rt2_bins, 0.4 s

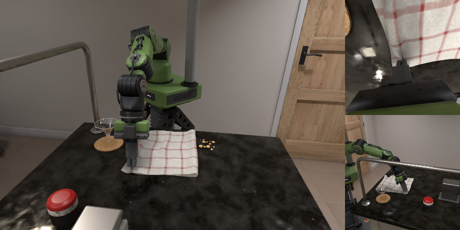R 438 468 927, 20 25 -95, -79 62 0, 2. Camera 683 976 1340, -55 -72 -42, -79 61 1

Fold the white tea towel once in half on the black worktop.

0 127 129 128 117 108 130 255
